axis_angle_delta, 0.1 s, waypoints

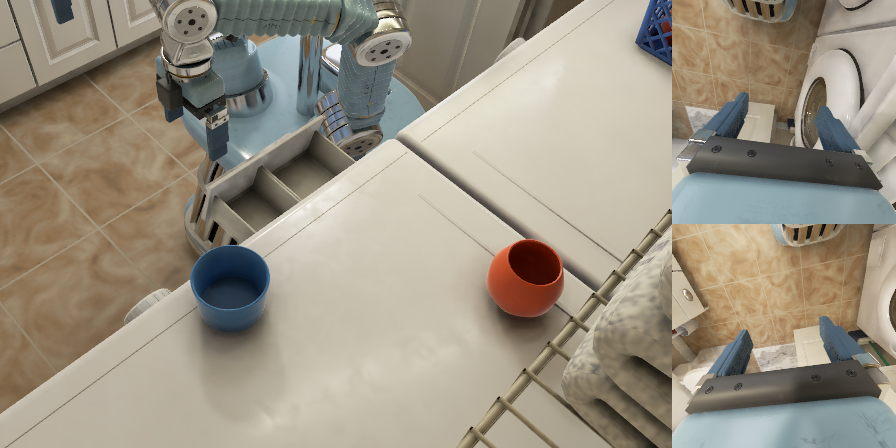R 424 -203 886, 0 0 -100, 0 100 0, 94. L 424 203 885, 0 0 -100, 0 100 0, 94. Camera 839 819 1645, -47 -37 -80, -70 71 9

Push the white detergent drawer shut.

right position: 0.0 0.0 1.3
left position: 0.0 -0.1 1.3
